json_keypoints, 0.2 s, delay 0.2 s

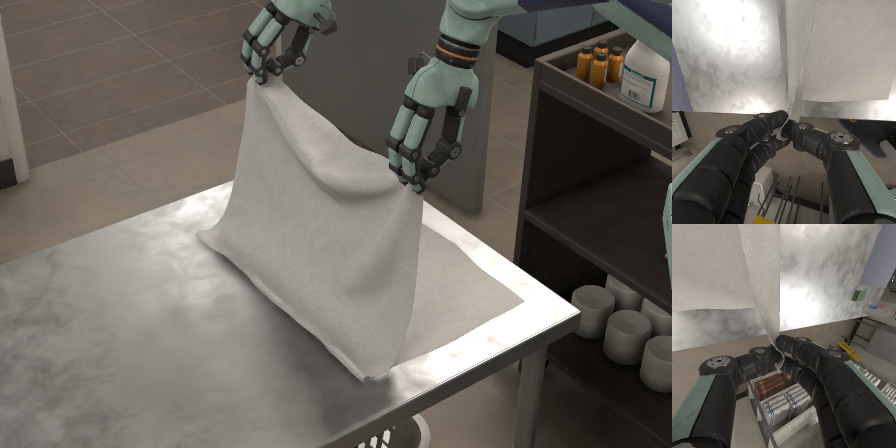R 901 -205 317, 54 23 -81, 55 63 54, 0, tips 0 -14 174, 15 -2 176, -15 1 177. L 600 104 326, 24 24 -94, -67 -66 -34, 0, tips 0 9 176, 15 -3 178, -15 -2 178. Camera 483 1478 1191, 14 -81 -57, -99 -17 0
{"right": {"points": [837.1, -232.7, 415.1, 895.8, -211.7, 312.0, 906.9, -199.0, 322.9], "thumb": [0.0, -13.7, 174.3], "index": [15.2, -2.0, 175.6], "middle": [-15.2, 0.7, 176.8]}, "left": {"points": [570.3, 75.4, 438.8, 592.9, 97.2, 322.6, 606.3, 110.3, 329.4], "thumb": [0.0, 8.7, 176.0], "index": [15.2, -2.8, 178.1], "middle": [-15.2, -1.5, 177.6]}}

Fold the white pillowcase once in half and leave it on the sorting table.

{"right": {"points": [860.2, -181.0, 445.9, 943.6, -161.5, 361.3, 951.9, -149.2, 374.7], "thumb": [0.0, 4.3, 165.3], "index": [15.2, -14.4, 168.6], "middle": [-15.2, -15.4, 168.6]}, "left": {"points": [622.0, 121.9, 497.4, 644.6, 144.2, 381.3, 658.0, 157.4, 388.1], "thumb": [0.0, -14.2, 163.1], "index": [15.2, 15.8, 167.6], "middle": [-15.2, 16.2, 168.2]}}
